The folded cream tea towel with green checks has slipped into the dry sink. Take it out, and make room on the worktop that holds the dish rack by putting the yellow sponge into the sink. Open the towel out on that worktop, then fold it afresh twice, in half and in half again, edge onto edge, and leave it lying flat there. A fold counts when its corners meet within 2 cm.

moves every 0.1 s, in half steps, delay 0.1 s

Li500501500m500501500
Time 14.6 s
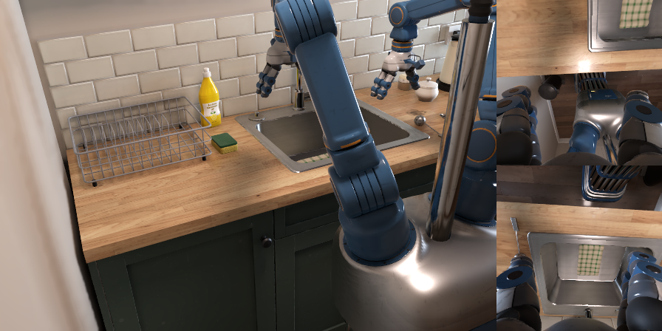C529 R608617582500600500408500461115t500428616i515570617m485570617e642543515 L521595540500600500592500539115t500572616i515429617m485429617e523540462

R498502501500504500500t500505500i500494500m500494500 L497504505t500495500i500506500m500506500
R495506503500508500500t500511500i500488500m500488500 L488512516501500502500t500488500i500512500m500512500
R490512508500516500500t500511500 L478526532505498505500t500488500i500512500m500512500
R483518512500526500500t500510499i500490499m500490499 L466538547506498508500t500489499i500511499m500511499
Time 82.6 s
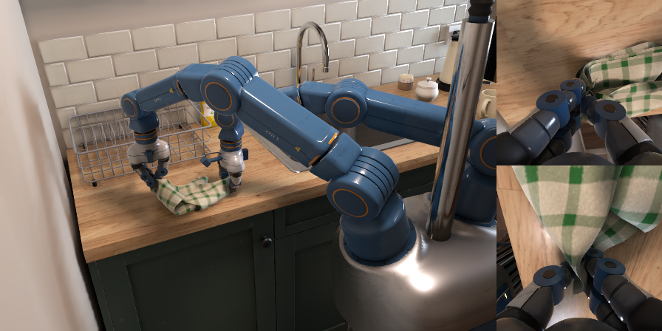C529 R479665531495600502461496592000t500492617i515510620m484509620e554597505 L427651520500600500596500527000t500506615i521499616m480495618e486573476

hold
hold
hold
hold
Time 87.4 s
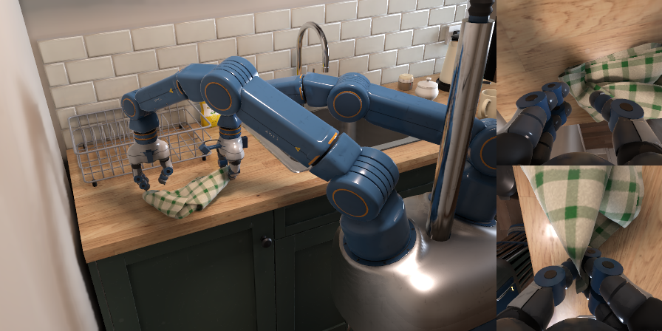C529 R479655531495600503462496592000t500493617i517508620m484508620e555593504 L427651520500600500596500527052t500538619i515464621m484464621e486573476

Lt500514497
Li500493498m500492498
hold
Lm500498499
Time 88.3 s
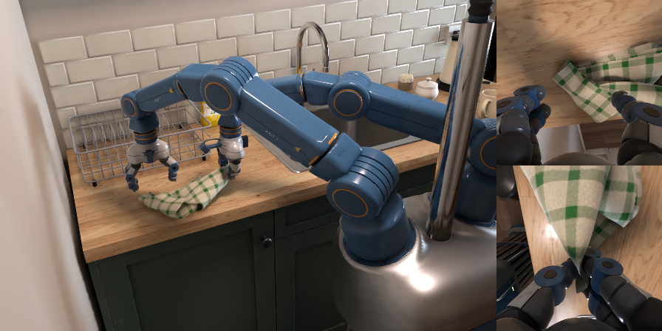C529 R480653531494600503464495593000t500493617i517508620m484508620e556590504 L427651520500600500596500527081t500552616i515449617m485449617e486573476

R508434508502518509500
R511416513502522511500
R511408513501524513500
R513406514501526513500 L499496498
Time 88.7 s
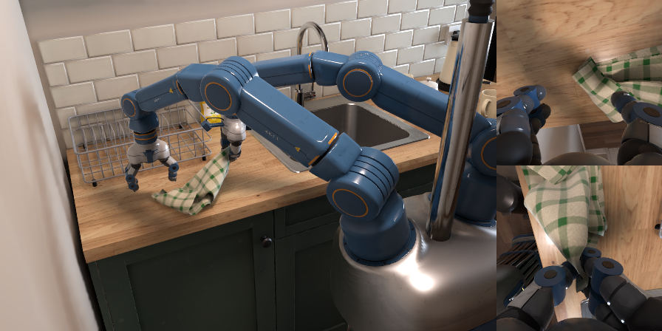C529 R481638534487599505477492597000t500493617i517508620m484508620e560580504 L427651520500600500596500527081t500552616i515449617m485449617e486573476

R515406516501528513500 L497490495
R516408518501528515500e531450489 L494480492
R521410522501528515500e534450488 L489470487
R528412527501528515500e539452493 L494462484502500499500
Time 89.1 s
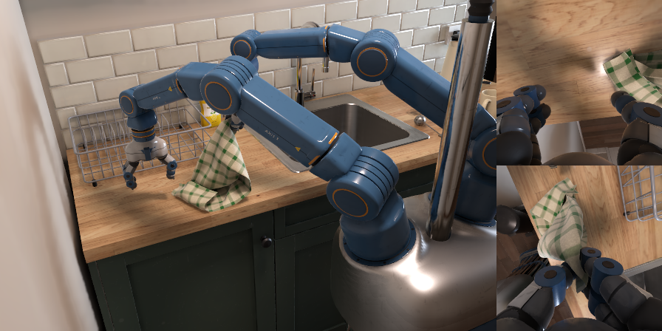C529 R485618538478597510499490599000t500493617i517508620m484508620e567568502 L425648519500600500596500527081t500552616i515449617m485449617e486573475

R532414530502528517500 L506462485507500496500
R533414533502530517500 L524466487512500493500
R533414533500530516500 L546470489517500490500
R531416532500528516500 L560472492521500489500
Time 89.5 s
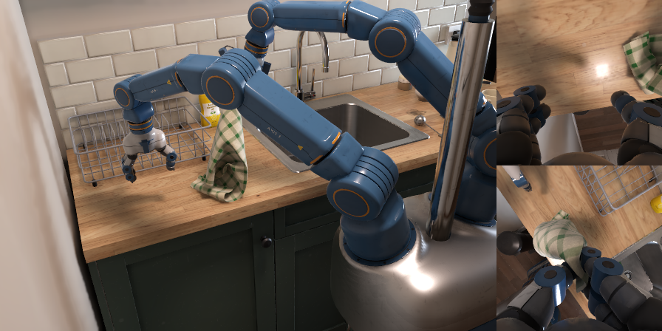C529 R493596546468593517526491596000t500493617i517508620m484508620e578556500 L430639515505599509596493527081t500552616i515449617m485449617e489565468

R531416532500528518500 L564474493521500489500
R533416533500528518500 L564476493522500487500
R533416533500528518500 L562476492522500487500
R531416532499528520500 L551480494519500490500
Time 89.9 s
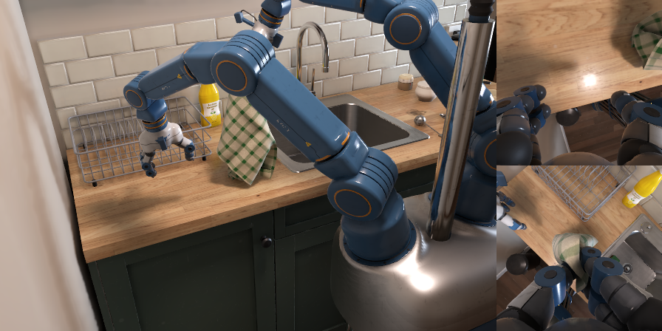C529 R500577553459588525547497588000t500493617i517508620m484508620e586550500 L444634514514596526595480525081t500552616i515449617m485449617e495555457

R531418532499526522500 L534486496512500493500
R529424532499524520500 L519492496507500496500
R525428531501522521500
R524432528505518522500 L502500500500500498500
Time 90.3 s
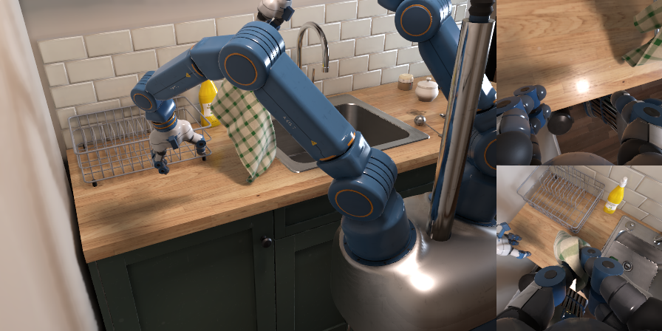C529 R507560560451580533563507577000t500493617i517508620m483508620e591547501 L449632513517593532594475523081t500552616i515449617m485449617e498552453

R526434527507516522500 L500500500
R526438527505516522500
R522440526503516521500
R520450521504514517500
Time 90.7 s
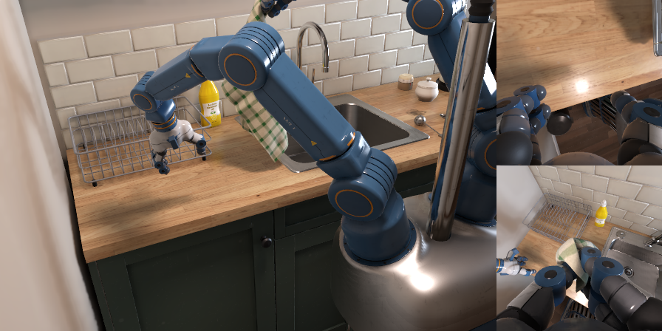C529 R512547566443571541569514570000t500493617i517508620m483508620e596544501 L449632513518593532594474523081t500552616i515449617m485449617e498552454

R513466514503508513500
R509480506502504507500
R503492503501502502500
hold
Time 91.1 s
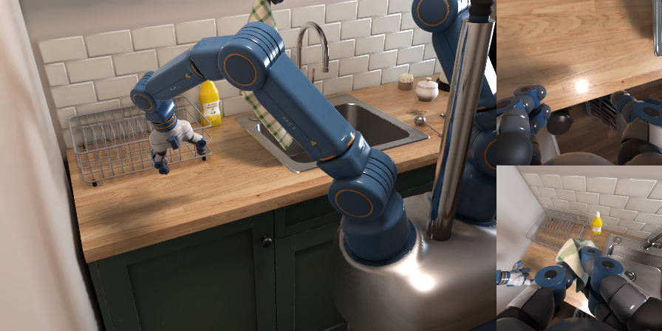C529 R514541568440566546572519567000t500493617i517508619m483508620e599543501 L449632513518593532594474523081t500552616i515449617m485449617e498552454

hold
hold
hold
hold
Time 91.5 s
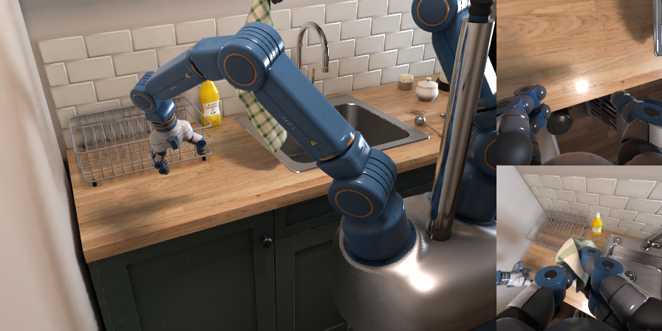C529 R514541568440566546572519567000t500493617i517508619m483508620e599543501 L449632513518593532594474523081t500552616i515449617m485449617e498552454

hold
hold
hold
hold
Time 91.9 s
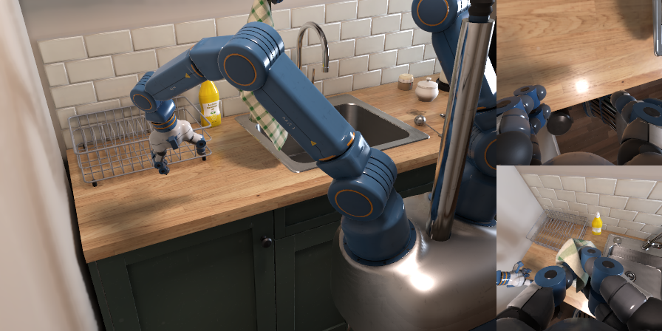C529 R514541568440566546572519567000t500493617i517508619m483508620e599543501 L449632513518593532594474523081t500552616i515449617m485449617e498552454

hold
hold
hold
hold
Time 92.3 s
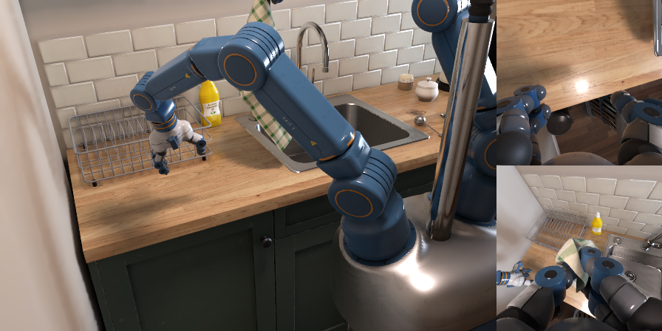C529 R514541568440566546572519567000t500493617i517508619m483508620e599543501 L449632513518593532594474523081t500552616i515449617m485449617e498552454

hold
hold
hold
hold
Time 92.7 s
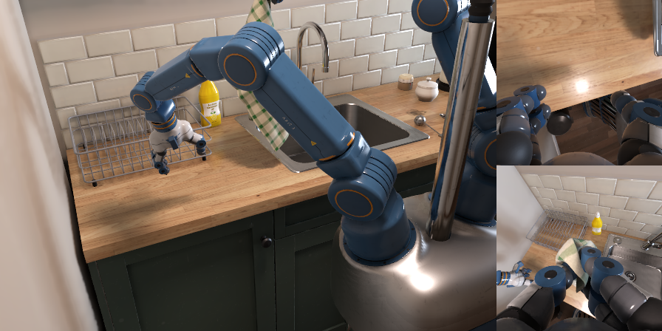C529 R514541568440566546572519567000t500493617i517508619m483508620e599543501 L449632513518593532594474523081t500552616i515449617m485449617e498552454

hold
hold
hold
hold
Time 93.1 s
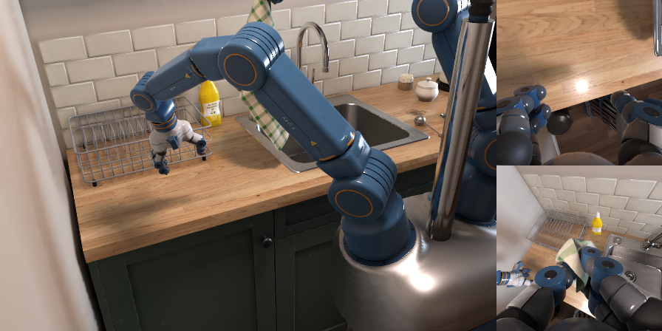C529 R514541568440566546572519567000t500493617i517508619m483508620e599543501 L449632513518593532594474523081t500552616i515449617m485449617e498552454

hold
hold
hold
hold
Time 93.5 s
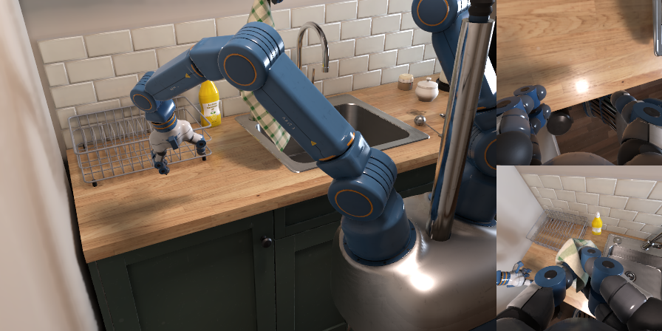C529 R514541568440566546572519567000t500493617i517508619m483508620e599543501 L449632513518593532594474523081t500552616i515449617m485449617e498552454

hold
hold
hold
hold
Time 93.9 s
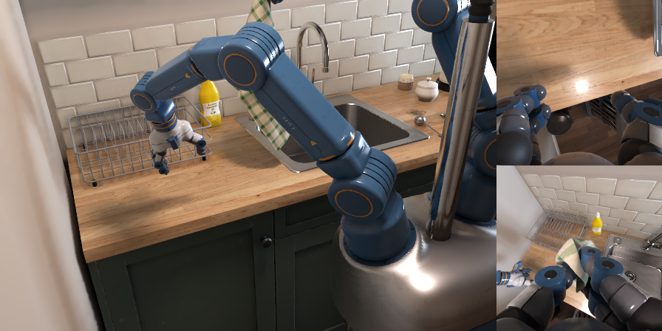C529 R514541568440566546572519567000t500493617i517508619m483508620e599543501 L449632513518593532594474523081t500552616i515449617m485449617e498552454

hold
hold
hold
hold
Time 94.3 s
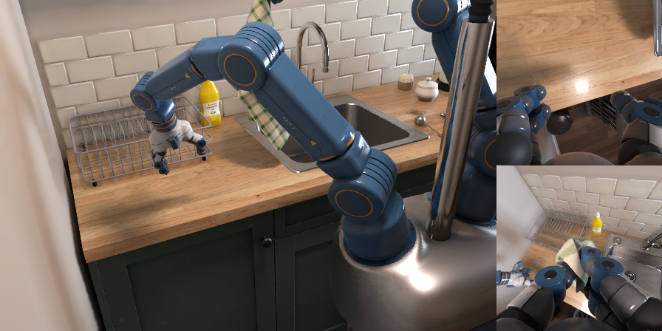C529 R514541568440566546572519567000t500493617i517508619m483508620e599543501 L449632513518593532594474523081t500552616i515449617m485449617e498552454

hold
hold
hold
hold
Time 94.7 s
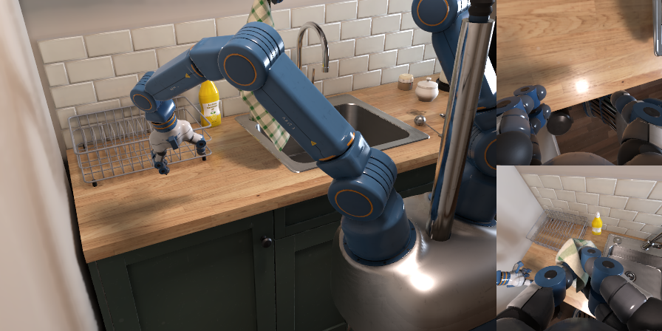C529 R514541568440566546572519567000t500493617i517508619m483508620e599543501 L449632513518593532594474523081t500552616i515449617m485449617e498552454

hold
hold
hold
hold
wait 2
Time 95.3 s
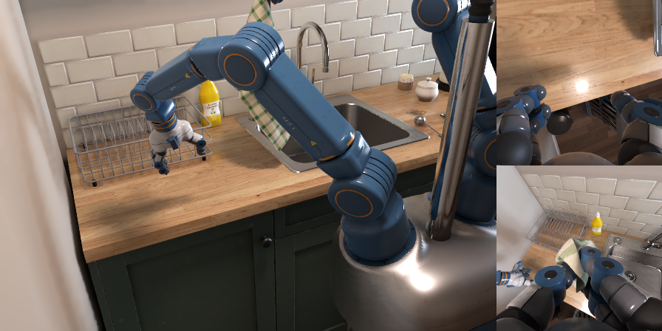C529 R514541568440566546572519567000t500493617i517508619m483508620e599543501 L449632513518593532594474523081t500552616i515449617m485449617e498552454

hold
hold
R493498494500500502500 L496498499500504502500t500497500i500503500m500503500
R484500488499500504500 L492498498499510506500t500495500i500505500m500505500
R473502477498498508500 L484500498496520509500m500505500
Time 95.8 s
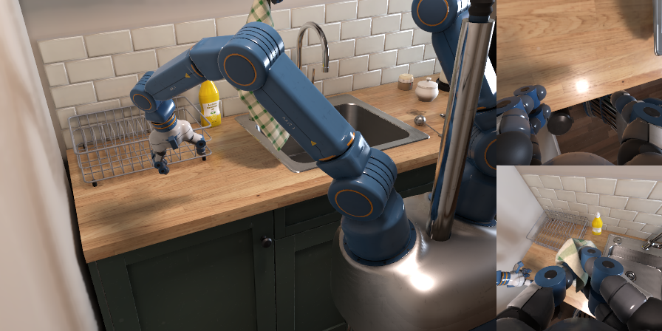C529 R513541568440565546572520567000t500493617i517508619m483508620e598543500 L449632513517594531595476521079t500551616i515450617m485450617e497553454

R461502466496496509500 L478500499495526513500t500495500i500505500m500505500
R450502459495496511500 L475500500494530515500t500495500i500505500m500505500
R443502453497494512500 L475498500492532515500t500499500i500501500m500501500
R442502451497494514500 L476500498493532513500t500495500i500504500m500504500
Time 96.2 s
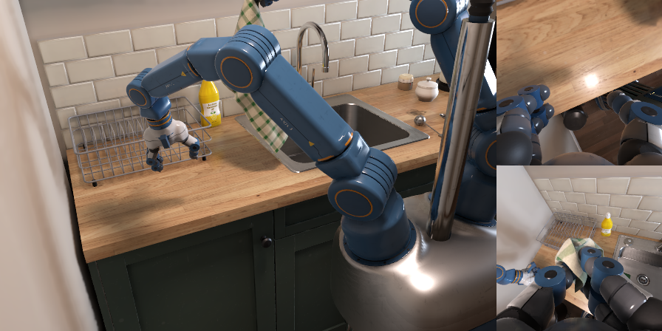C529 R503542560434562542568527568000t500493617i517508619m483508620e596543497 L444632513513596524599486501068t500546616i515455617m485455617e495555457

R442502453495494513500 L474500498493530513500t500498500i500502500m500502500
R443502453495494513500 L474500498491532512500t500496500i500503500m500503500
R447504454495496513500 L473498500491532512500t500492499i500507499m500507499
R460512463494496507500 L475500500491532512500t500499500i500501500m500501500
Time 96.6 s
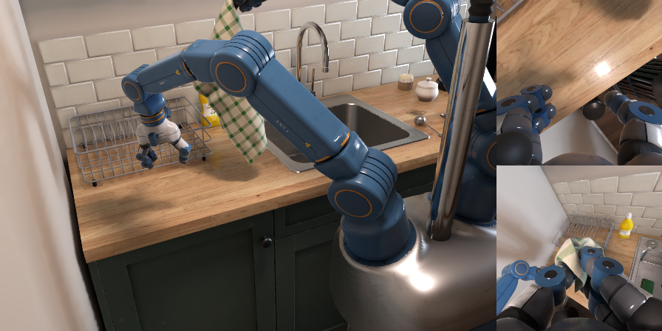C529 R490543549426556537562536570000t500493617i518508619m483508620e591545495 L438632513509599515597495477063t500543616i515457617m485457617e492558461

R474522473494496499500 L476500498491532512500t500501500
R495534488494498490500 L475500500489534510500
R512544501492500482500 L473498500490534508500
R525550508490502475500 L477500501490532508500
